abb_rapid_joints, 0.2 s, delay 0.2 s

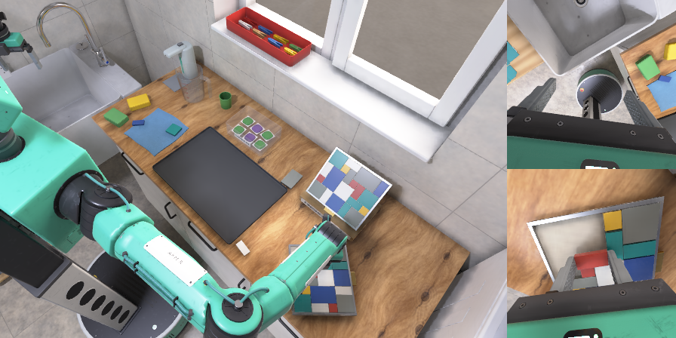R joints 56 101 -83 91 -83 64 -43, 348 -732 43, 0 0 -100, 52 -86 0, 51. L joints 104 98 -79 123 -77 112 -116, 348 506 304, 0 0 -100, 59 -80 0, 110. Torso joints 695. Base. Camera -38 -731 1065, 48 29 -83, 52 -85 0
T_ROB_R: MoveAbsJ [56.2,101.3,-82.5,90.9,-83.4,64.2,-42.5], vmax, fine, tool0;
T_ROB_R: g_MoveTo 50.6;
T_ROB_L: MoveAbsJ [104.1,97.8,-79.0,123.3,-77.2,111.9,-115.7], vmax, fine, tool0;
T_ROB_L: g_MoveTo 110.0;
Set_torso [695.5];
Set_base [0.0,0.0,0.0];

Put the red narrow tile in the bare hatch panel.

T_ROB_R: MoveAbsJ [55.9,101.1,-82.9,90.7,-83.4,63.5,-42.5], vmax, fine, tool0;
T_ROB_R: g_MoveTo 45.4;
Set_base [0.0,0.1,0.0];
